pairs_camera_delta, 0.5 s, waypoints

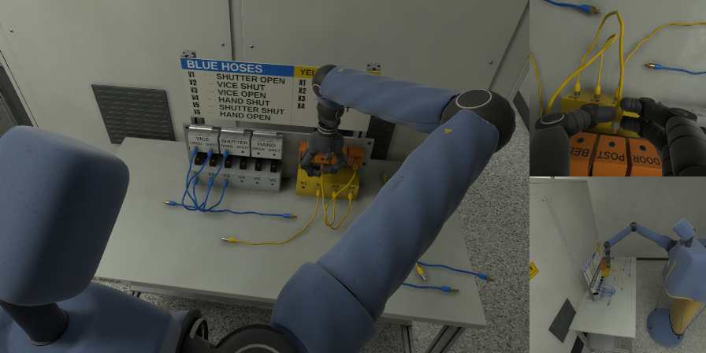R 187 -13 1322, 1 69 72, -100 -3 4, 5, tips 0 -14 157, 15 12 160, -15 14 160. Base. Camera 1073, 0 -71 -71

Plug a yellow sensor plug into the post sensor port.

position x=+2 y=-2 z=+10 rotation rx=+0.4 ry=+0.0 rz=+0.1 grip=-5 thumb thumb_x=+0 thumb_y=+12 thumb_z=-6 index index_x=+0 index_y=-11 index_z=-6 middle middle_x=+0 middle_y=-12 middle_z=-6 | base forward=+0 left=+0 turn_left=+0.0
